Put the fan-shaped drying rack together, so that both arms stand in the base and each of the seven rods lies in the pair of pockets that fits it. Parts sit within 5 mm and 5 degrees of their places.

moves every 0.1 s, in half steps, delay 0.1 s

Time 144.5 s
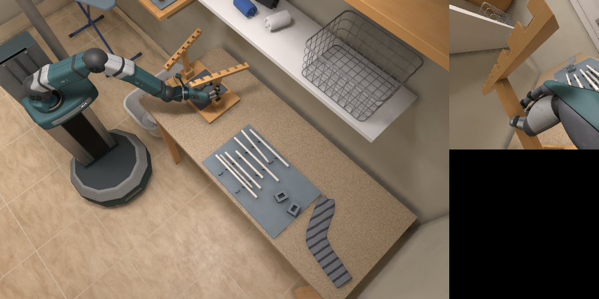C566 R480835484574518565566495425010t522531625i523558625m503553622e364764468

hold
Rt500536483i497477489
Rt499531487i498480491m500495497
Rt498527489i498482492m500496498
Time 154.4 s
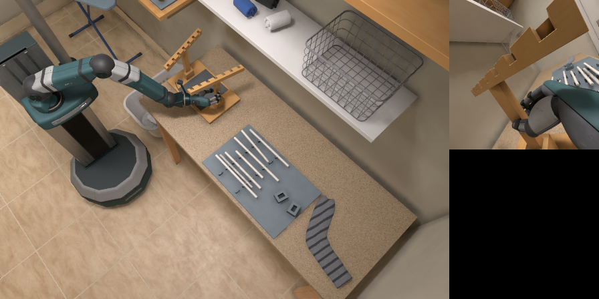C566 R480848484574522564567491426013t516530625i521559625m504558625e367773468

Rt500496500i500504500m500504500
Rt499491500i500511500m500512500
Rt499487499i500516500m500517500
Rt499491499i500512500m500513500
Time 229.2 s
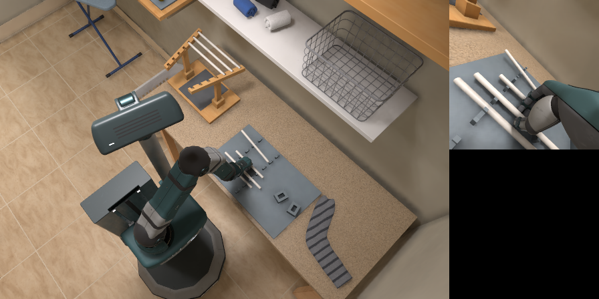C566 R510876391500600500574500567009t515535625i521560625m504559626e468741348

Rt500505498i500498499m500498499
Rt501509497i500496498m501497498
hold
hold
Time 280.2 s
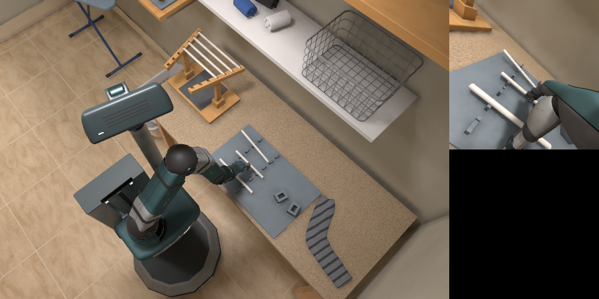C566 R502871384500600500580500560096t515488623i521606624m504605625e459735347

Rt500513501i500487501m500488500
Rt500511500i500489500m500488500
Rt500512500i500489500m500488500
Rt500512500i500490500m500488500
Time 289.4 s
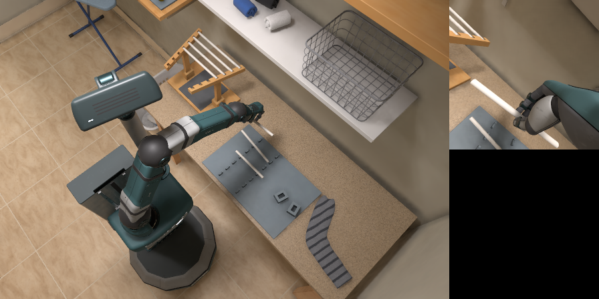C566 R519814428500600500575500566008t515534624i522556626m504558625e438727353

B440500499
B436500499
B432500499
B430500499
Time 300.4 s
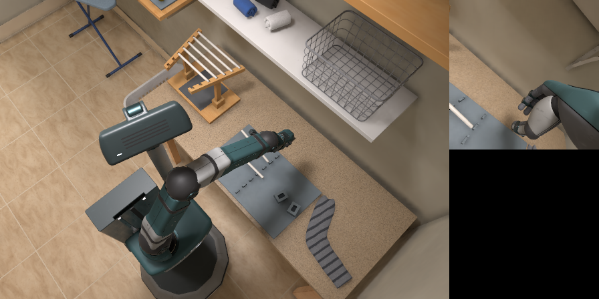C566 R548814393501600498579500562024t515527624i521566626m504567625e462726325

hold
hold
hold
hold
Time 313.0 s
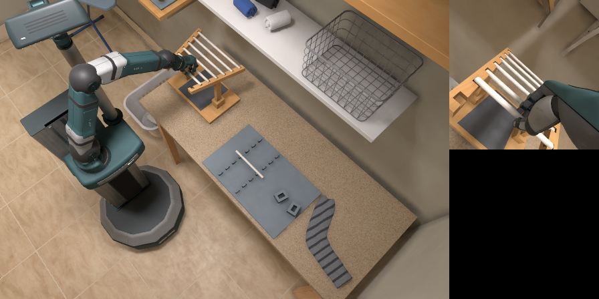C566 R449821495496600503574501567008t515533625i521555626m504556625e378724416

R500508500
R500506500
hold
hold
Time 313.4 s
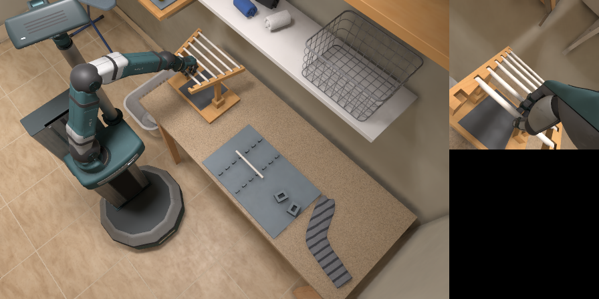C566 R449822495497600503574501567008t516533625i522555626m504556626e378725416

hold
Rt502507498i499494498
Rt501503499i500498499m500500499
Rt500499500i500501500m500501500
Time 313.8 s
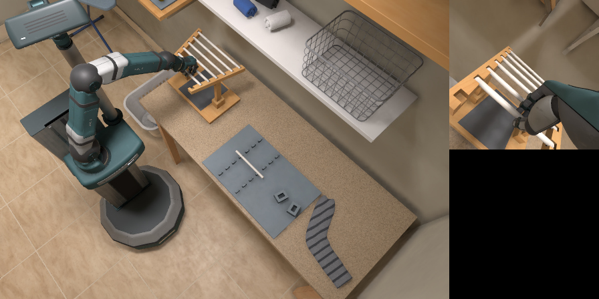C566 R449822495497600503574501567008t516533625i521555626m504556626e378725416

Rt500497500i500503500m500503500
Rt500495500i500505500m500505500
Rt500492499i500512499m500510500
Rt500496500i500510500m500510500
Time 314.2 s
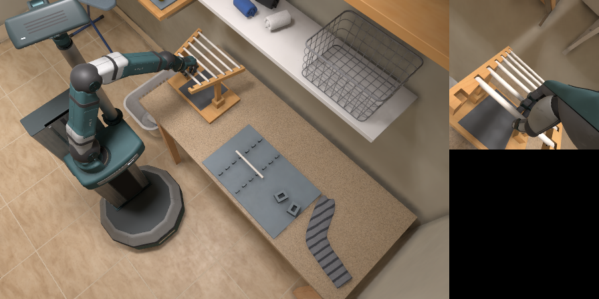C566 R449823495496600503574501567014t516529625i522559626m504558625e379725417

Rt500499500i500506500m500511501
Rm500511501
Rm500512502
Rt499501500m500513503
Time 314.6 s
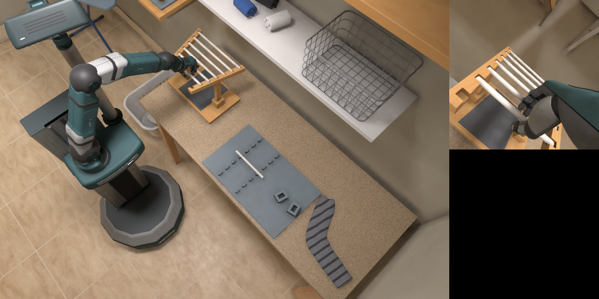C566 R448822494497600503574500567022t516526625i522566625m504561623e378725416

hold
Rm499512504
R501504504m499512504
Rm499513504
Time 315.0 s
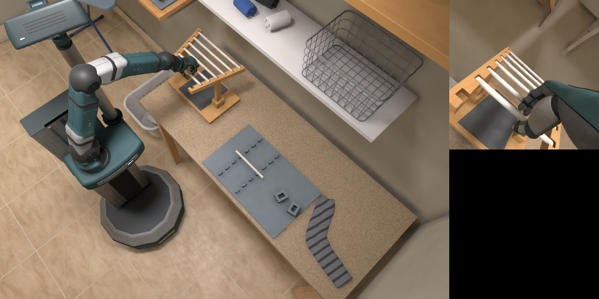C566 R448822494497600503574500567023t515527625i522566625m504564624e378725416

hold
R501502504
R501496504
R501490504
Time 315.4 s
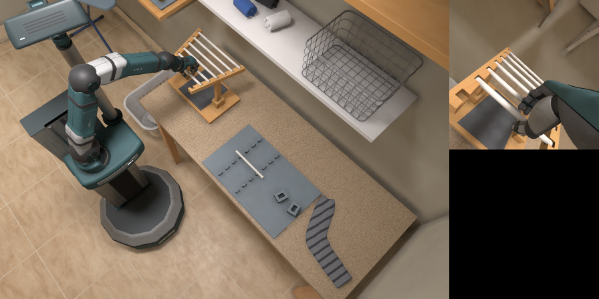C566 R448821494497600504574500567026t515527625i522566625m504569626e378724416

R501482504
R501474502m500504501
R498472501m500500499
R498474501m500493499
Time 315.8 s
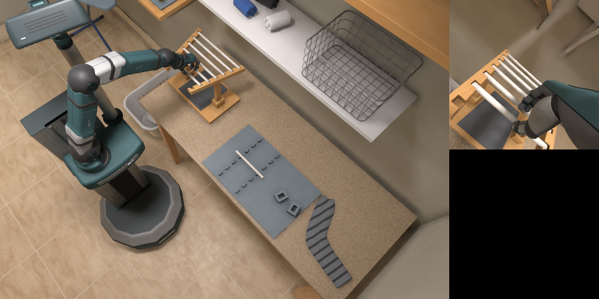C566 R449817494497600503574500567029t515527625i522566625m504576628e377724415

R498480501m500491498
R500488500
hold
hold
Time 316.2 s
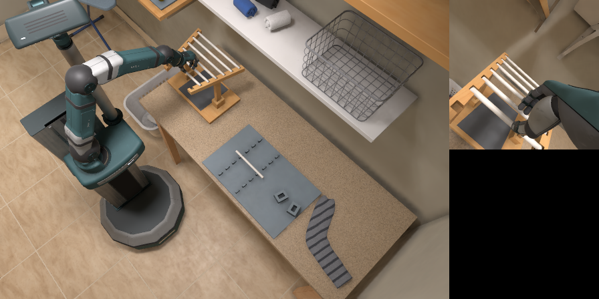C566 R448814495497600503574501567025t515527625i522566625m504567626e376723414

hold
hold
B505500500
B514500500
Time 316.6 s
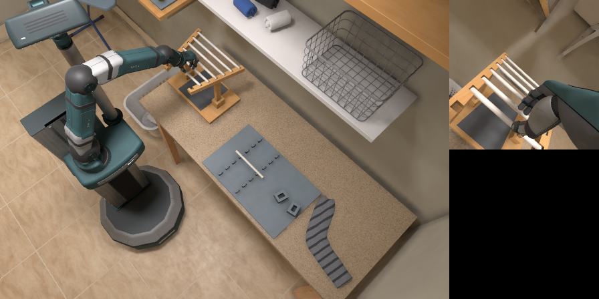C566 R448814495497600503574501567025t515527625i522566625m504567625e376723414

R501500497 B525500500
B534500499
B542500499
B550500500
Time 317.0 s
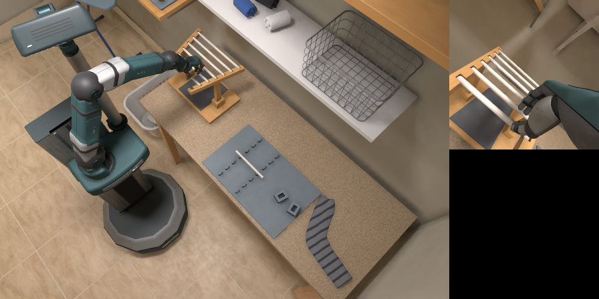C566 R456814486497600503574501567025t515527625i522566625m504567625e382723407

B557500500
B562500499
B567500499
B570500499
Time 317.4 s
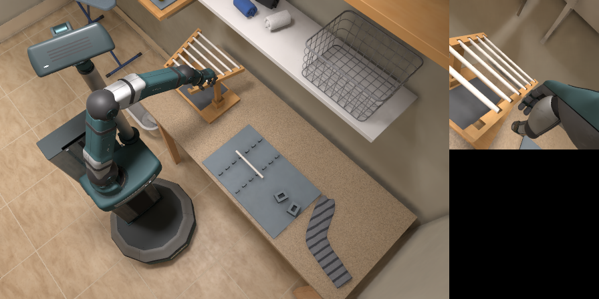C566 R472814467497600503574501567025t515527625i522566625m504567625e397723389

B572500500
B571500499
B570500499
B567500499
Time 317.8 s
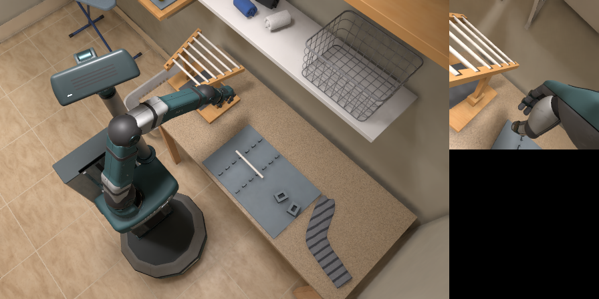C566 R492814444496600503574501567025t515527625i522566625m504567625e417723366

B563500500
B558500500
B552500500
B544500499
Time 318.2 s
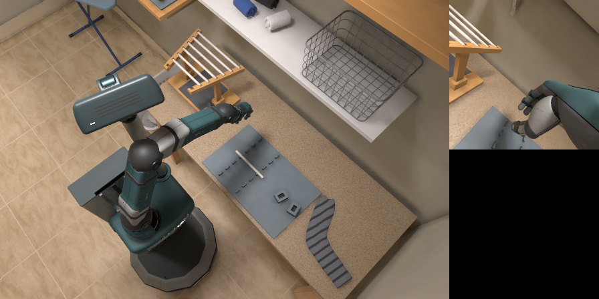C566 R509814424496600503574501567025t515527625i522566625m504567625e434723346

B535500499
B526500500
B517500500
hold
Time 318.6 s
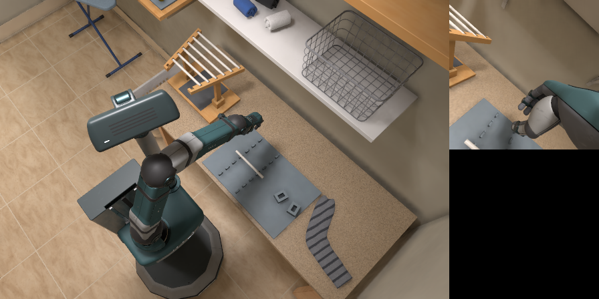C566 R518814414496600503574501567025t515527625i522566625m504567625e444723334

hold
hold
hold
hold
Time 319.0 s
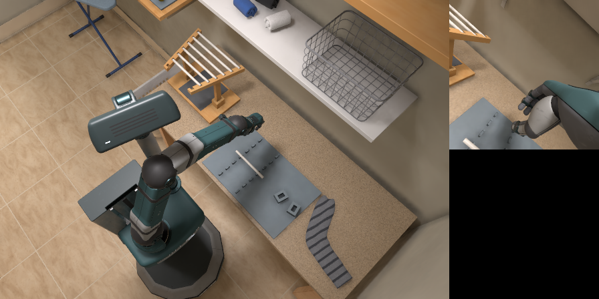C566 R519814413497600503574501567025t515527625i522566625m504567625e446723333

hold
hold
hold
hold
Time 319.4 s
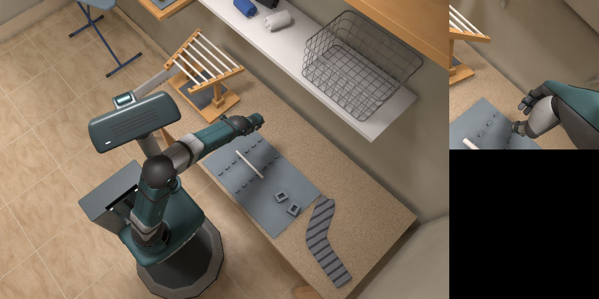C566 R519814413497600503574501567025t515527625i522566625m504567625e445723333

R498514494
R497532486499498498500
R499550479
R500564477497498499500
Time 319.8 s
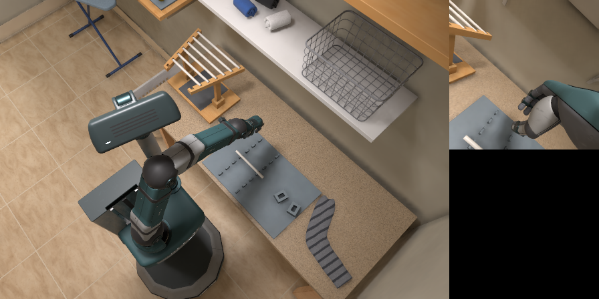C566 R518818411497600503574500567025t515527625i522566625m504567625e446723333

R499576475497498499500
R500582477497498497500
R500584477
R498584477499500498500
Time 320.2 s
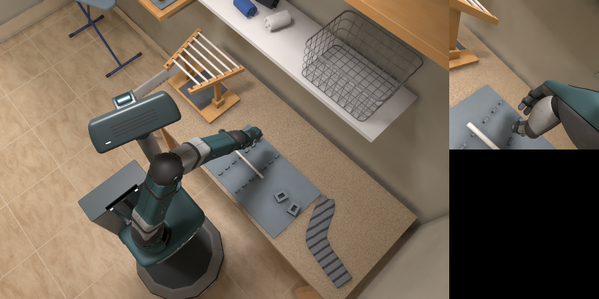C566 R518834406499600500573501568025t515527625i522566625m504567625e450726336

R498586477
R500588477499502498500
R501588478
R501584480500502500500
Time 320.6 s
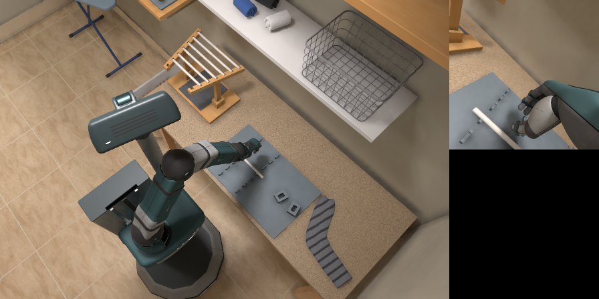C566 R518853402500600500574500567025t515527625i522566625m504567625e457731341

R501574485500502500500
R500562487
R499546492
R500532494
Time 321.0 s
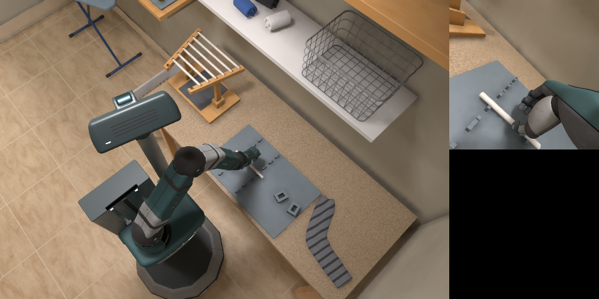C566 R518868399500600499575501567025t515527625i522566625m504567625e464739346

R499526498
R499524498
R500522500
R500518500
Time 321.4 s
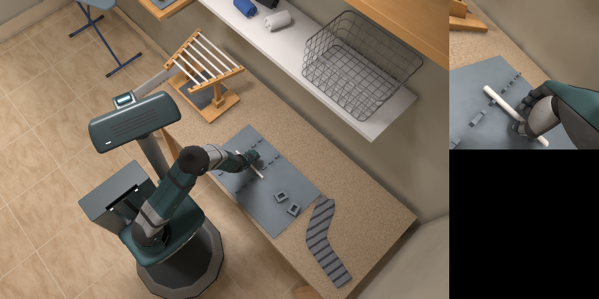C566 R518873398500600499575500566025t515527625i522566625m504567625e467742349

R500514500
R500510500
hold
hold
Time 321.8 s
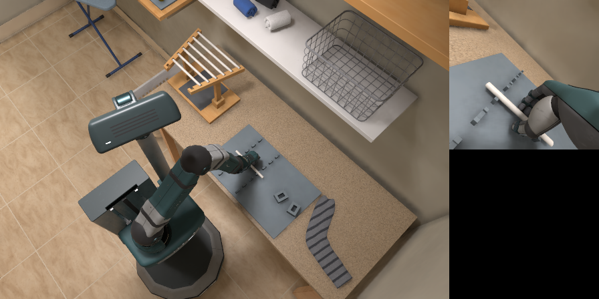C566 R518876399500600499575500566025t515527625i522566625m504567625e469745350

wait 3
R500498500t500506500i500495500m500495500
R501496502
R501496502i500495500m500495500
Rt500506500i500494500m500494500
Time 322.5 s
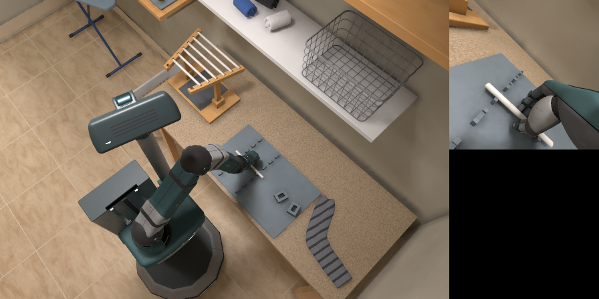C566 R518876399500600500575500567016t515532625i522562626m504563626e469745350

Rt500506500i500495500m500494500
Rt500506500i500494500m500494500
Rt500503499i499498499m500499499
Rt501507497i499496498m501498498
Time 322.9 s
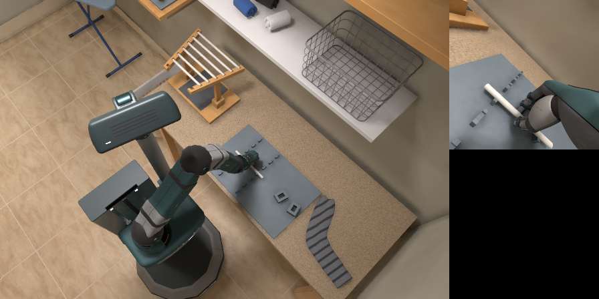C566 R518875399500600500575500567009t515535626i522558626m504558626e469745350

Rt501510496i499495497m501498498
hold
Ri500494498m500497499
hold
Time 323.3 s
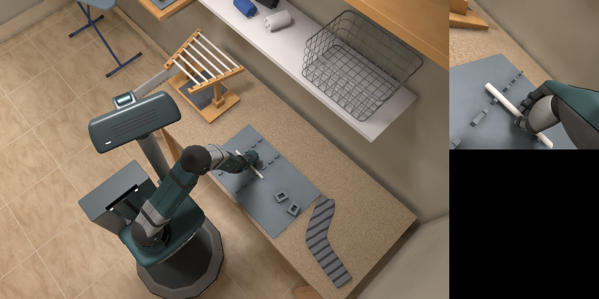C566 R518876399500600500575500567008t515536624i521558625m504559625e469745350

hold
R499494498
R499488498
R499480498
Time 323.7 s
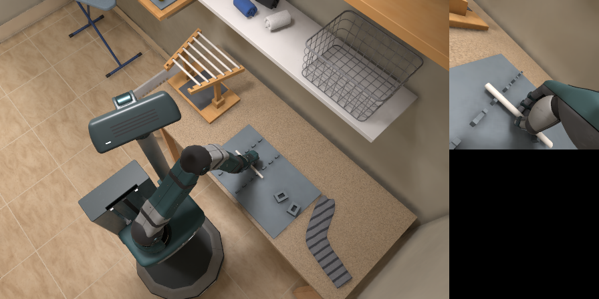C566 R518875399500600500575500567008t515536624i522558625m504559625e469744350

R500470500
R500450500
R499430498
R499416498
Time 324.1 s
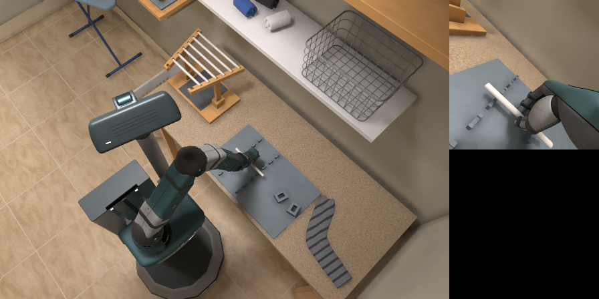C566 R518867399500600500575500566008t515536624i522558625m504559625e465740347

R499410498
R499408498500502500500
R499408498
R499408498
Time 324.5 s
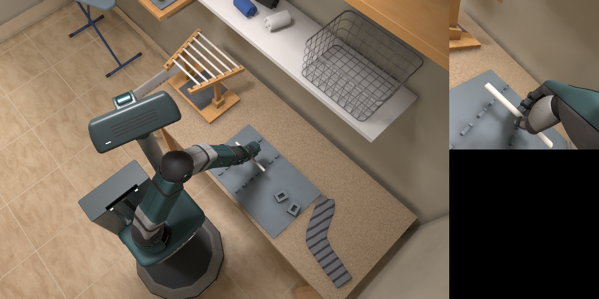C566 R518848398500600500575500566008t515536624i522558625m504559625e456730339

R499408498
R497410499
R497412497
R497422497
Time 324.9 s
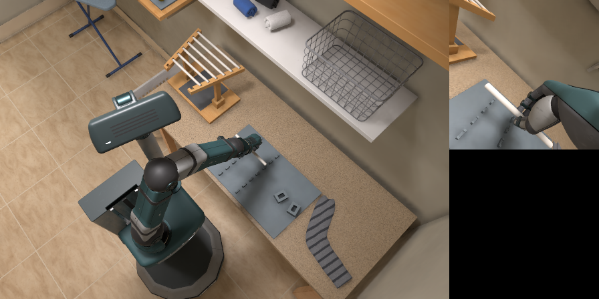C566 R518828398500600500575500566007t515536624i522558625m504559625e447723331

R499434498
R502450499
R502466499
R500482500
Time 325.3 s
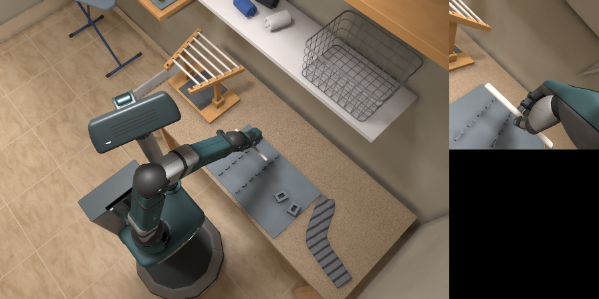C566 R518816397500600500575500566007t515536624i522558625m504559625e441720325

hold
hold
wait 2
B498500500
B492500500
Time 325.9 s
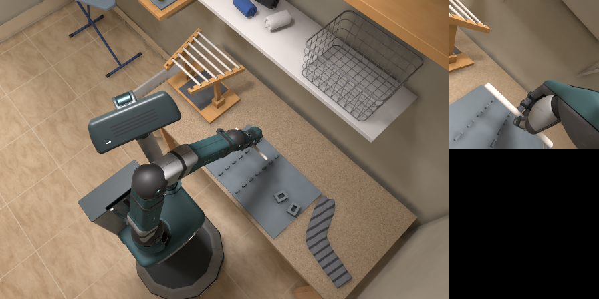C566 R518814398500600500575500566007t515536624i522558625m504559625e440719325

B483500500
B474500501
B466500501
B458500501
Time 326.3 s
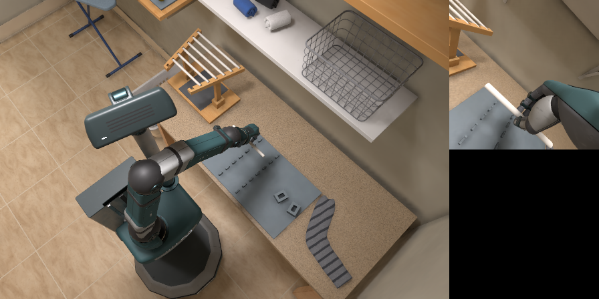C566 R513814402500600500575500566007t515536624i522558625m504559625e436719330

B451500501
B444500501
B438500501
B434500501
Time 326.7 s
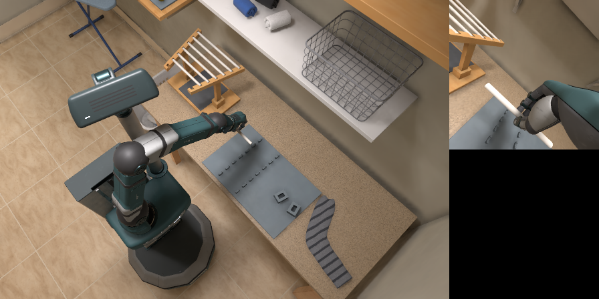C566 R500814418500600500575500566007t515536624i522558625m504559625e423719345

B431500501
B429500502
B428500502
B428500502
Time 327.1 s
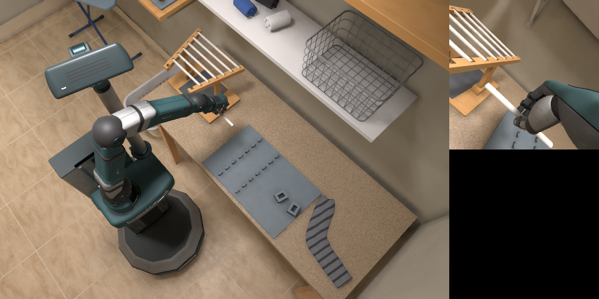C566 R481814440500600500575500566007t515536624i522558625m504559625e404719367

B429500501
B431500501
Rt500508498m500496498 B435500501
B440500502
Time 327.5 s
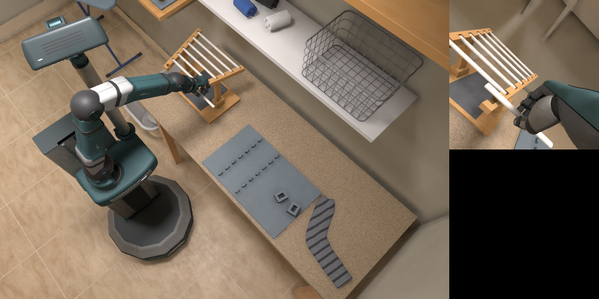C566 R461814463500600500574500567007t515536624i522558625m504559625e384719389

B446500502
B452500501
B459500501
B468500501
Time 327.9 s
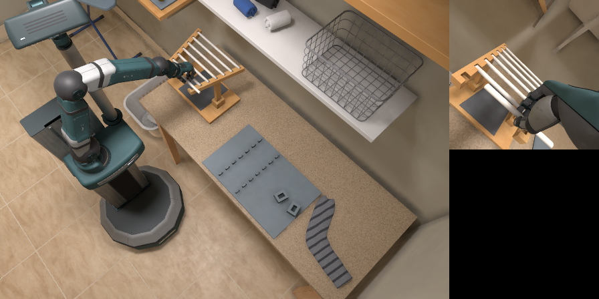C566 R445814481500600500574500567008t515535625i521558625m504558625e369719407

B476500500
B485500500
hold
hold
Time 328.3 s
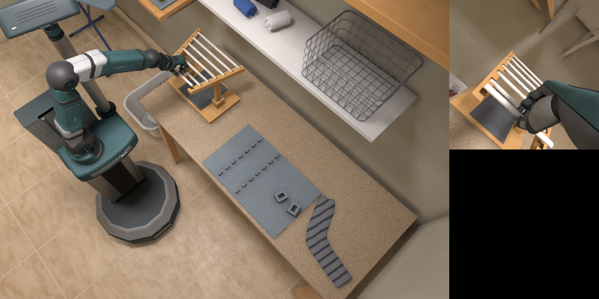C566 R438814490500600500574500567008t515535625i521558625m504558625e361719415

hold
hold
hold
hold
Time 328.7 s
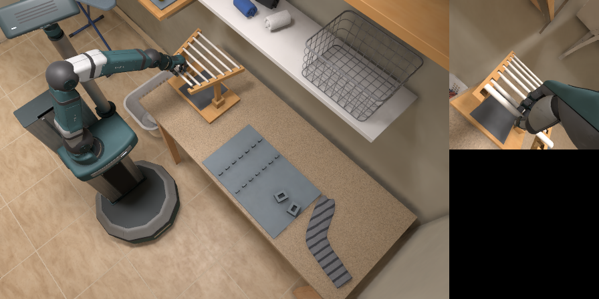C566 R438814490500600500574500567008t515535625i521558625m504558625e361719415

hold
hold
hold
R500502500
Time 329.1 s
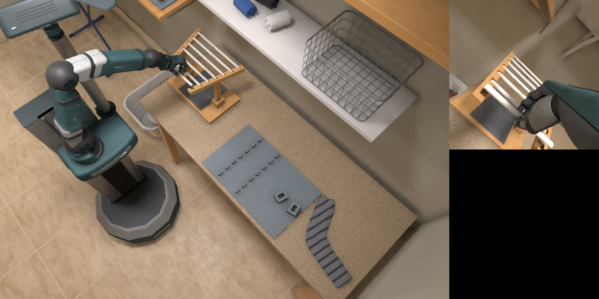C566 R438814490500600500574500567008t515535625i521558625m504558625e361719415

R499504498
R499506498
R499506498
R500508500
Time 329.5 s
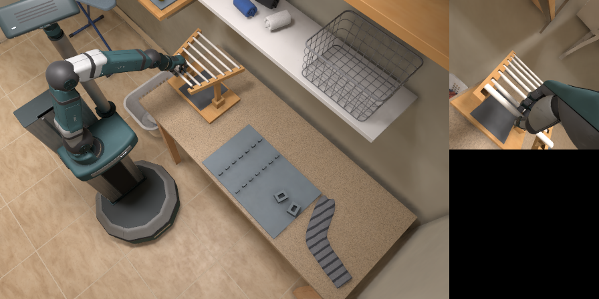C566 R438815489500600500574500567008t515535625i521558625m504558625e362719416

R500510500
R500508500
R500506500
R500504500
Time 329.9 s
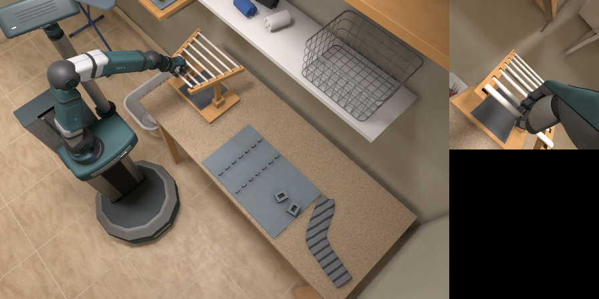C566 R438817489500600500574500567008t515535625i521558625m504558625e362720416

hold
hold
R500500500
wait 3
R500502500500502500500
R500506500503502501500
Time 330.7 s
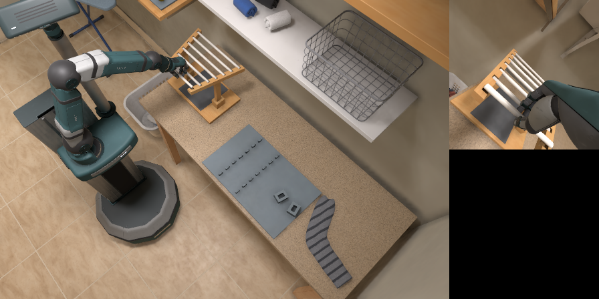C566 R438818489500600500574500567008t515535625i521558625m504558625e363720416

R500510500
R500512500t502509497i500495499m500497499
R500512500500500500500
R500510500
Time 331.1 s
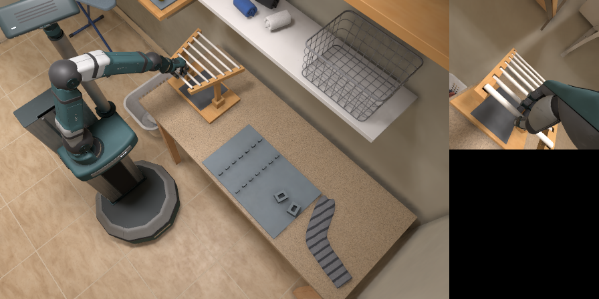C566 R438820490500600501575500566008t515535625i522558625m504558625e363720417

R499510498
R499508498
R500506500
hold
